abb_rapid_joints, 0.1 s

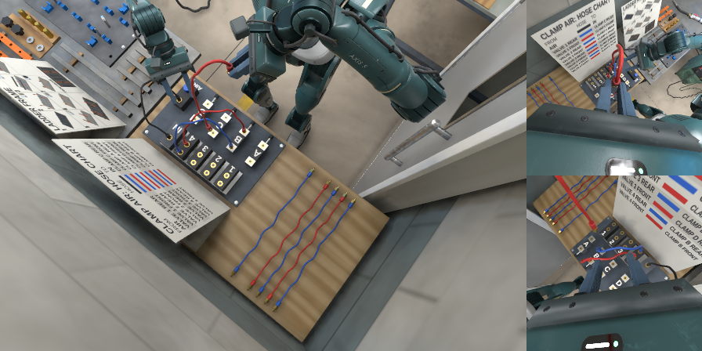R joints 86 47 -73 116 87 -66 9, 462 -68 309, 31 54 -79, 87 -50 0, 43. L joints 131 43 -76 95 119 -89 15, 409 114 592, 39 -47 -79, -77 -64 0, 12. Torso joints 487. Base. Camera 640 366 1208, -15 -12 -98, -62 79 0
T_ROB_R: MoveAbsJ [85.8,47.4,-73.2,116.3,87.5,-65.7,9.4], vmax, fine, tool0;
T_ROB_R: g_MoveTo 43.3;
T_ROB_L: MoveAbsJ [131.0,43.5,-75.8,94.9,118.9,-88.9,15.2], vmax, fine, tool0;
T_ROB_L: g_MoveTo 12.1;
Set_torso [486.5];
Set_base [0.0,0.0,0.0];

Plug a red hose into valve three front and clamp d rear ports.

T_ROB_L: MoveAbsJ [131.0,43.5,-75.8,95.0,118.9,-88.9,15.2], vmax, fine, tool0;
T_ROB_L: g_MoveTo 0.2;
Set_base [0.1,0.1,0.0];
